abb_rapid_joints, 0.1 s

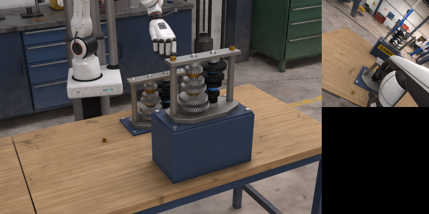R joints -53 -2 109 -48 56 43, 450 391 1025, 1 0 -100, 98 20 1, 35, tips 22 27 166, 21 106 167, 9 62 106, -14 58 93, -30 56 84. Torso joints 425. Base. Camera 2315 79 1676, -90 13 -43, 16 99 -2
MoveAbsJ [-52.6,-1.9,109.2,-47.6,55.6,43.2], vmax, fine, tool0;
g_MoveTo 35.3;
Set_thumb [21.6,27.1,165.5];
Set_index [21.4,105.6,167.3];
Set_middle [8.6,61.8,105.6];
Set_ring [-14.0,57.6,93.4];
Set_little [-30.0,55.6,84.2];
Set_torso [425.0];
Set_base [0.0,0.0,0.0];

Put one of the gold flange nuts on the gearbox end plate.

MoveAbsJ [-55.0,-0.2,112.9,-50.6,52.8,51.8], vmax, fine, tool0;
g_MoveTo 27.9;
Set_thumb [23.1,31.7,157.1];
Set_index [24.0,95.5,156.5];
Set_middle [8.6,61.4,105.9];
Set_ring [-14.1,57.7,93.4];
Set_little [-29.9,55.5,83.6];
Set_base [-0.1,0.0,0.0];
